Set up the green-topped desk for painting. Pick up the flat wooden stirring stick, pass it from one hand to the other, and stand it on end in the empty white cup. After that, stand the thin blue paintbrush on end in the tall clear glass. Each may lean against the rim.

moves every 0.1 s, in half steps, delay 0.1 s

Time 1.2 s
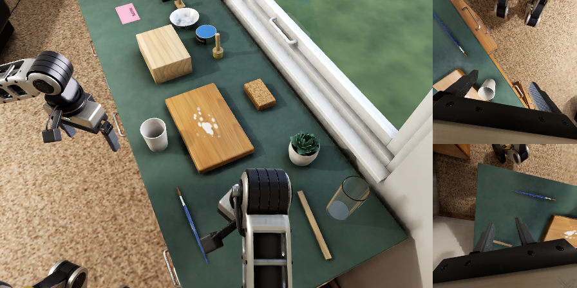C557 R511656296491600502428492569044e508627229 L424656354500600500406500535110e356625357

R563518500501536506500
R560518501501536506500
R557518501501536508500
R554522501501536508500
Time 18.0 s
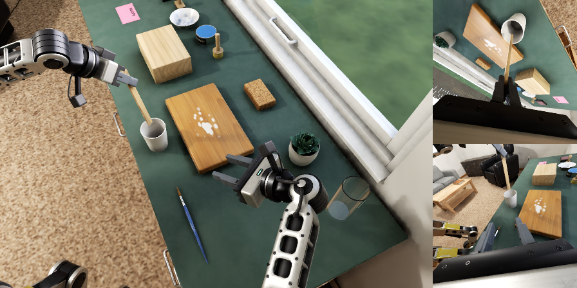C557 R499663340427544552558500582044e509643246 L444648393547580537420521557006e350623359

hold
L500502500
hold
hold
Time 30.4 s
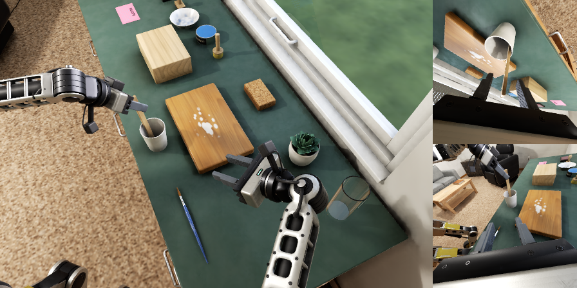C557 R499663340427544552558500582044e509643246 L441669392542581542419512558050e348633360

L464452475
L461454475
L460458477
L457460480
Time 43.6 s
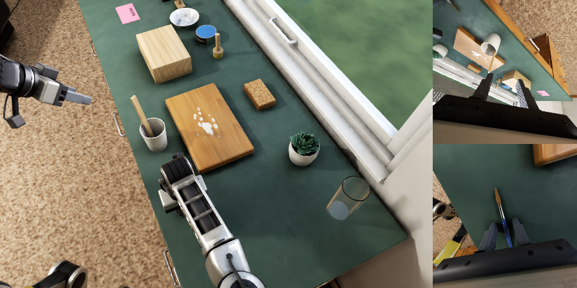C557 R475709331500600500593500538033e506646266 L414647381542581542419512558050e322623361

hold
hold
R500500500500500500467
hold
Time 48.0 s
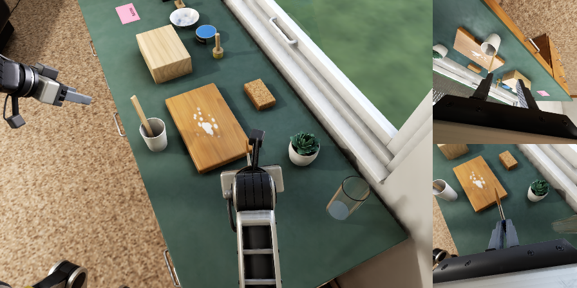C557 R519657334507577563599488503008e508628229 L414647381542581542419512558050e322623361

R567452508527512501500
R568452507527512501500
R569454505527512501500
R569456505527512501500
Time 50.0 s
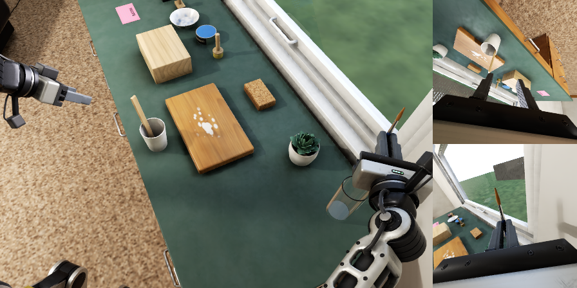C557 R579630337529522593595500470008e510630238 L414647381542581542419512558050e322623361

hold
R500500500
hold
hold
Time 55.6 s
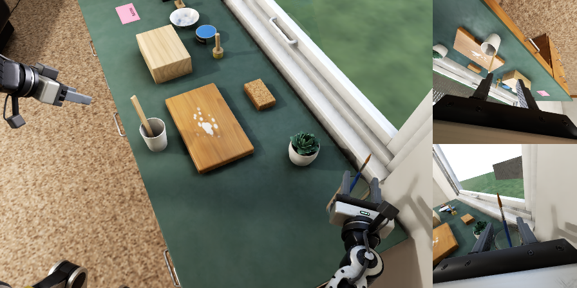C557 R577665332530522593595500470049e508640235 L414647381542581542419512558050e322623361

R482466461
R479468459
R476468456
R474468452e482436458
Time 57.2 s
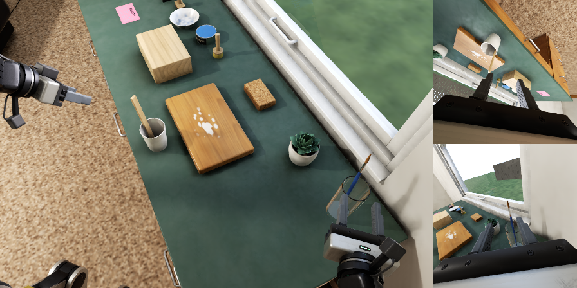C557 R567651313530522593595500470049e501614216 L414647381542581542419512558050e322623361

hold
hold
hold
hold
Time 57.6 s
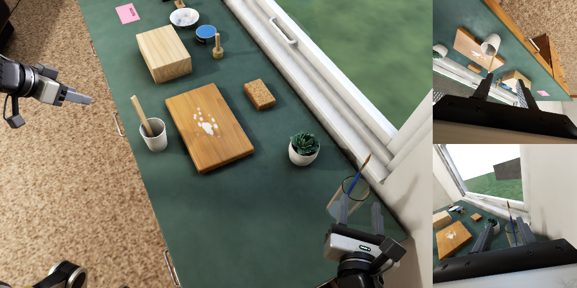C557 R567651313530522593595500470049e501614216 L414647381542581542419512558050e322623361

hold
hold
hold
hold
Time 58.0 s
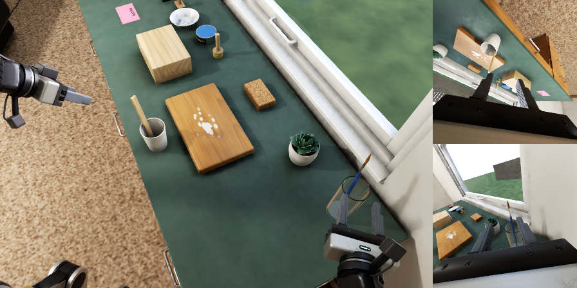C557 R567651313530522593595500470049e501614216 L414647381542581542419512558050e322623361

done
